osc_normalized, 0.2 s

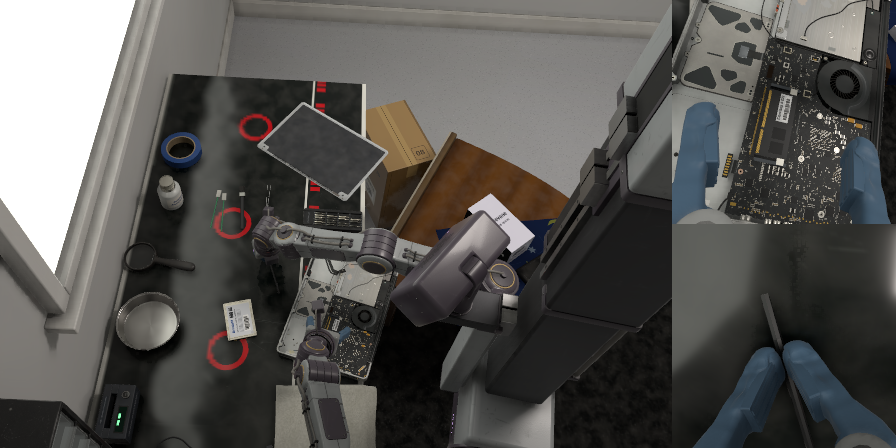R 579 -297 13, 10 -17 -98, -87 -49 0, 1. L 380 -94 109, -6 -71 -70, -100 9 0, 72. Base. Camera 301 486 1491, 7 -53 -85, -98 -20 4

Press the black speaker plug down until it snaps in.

[0.000, 0.000, 0.000, 0.000, 0.000, 0.000, 1.00, 0.000, 0.000, 0.000, 0.000, 0.000, 0.000, -1.00, 0.000, 0.000, 0.000]
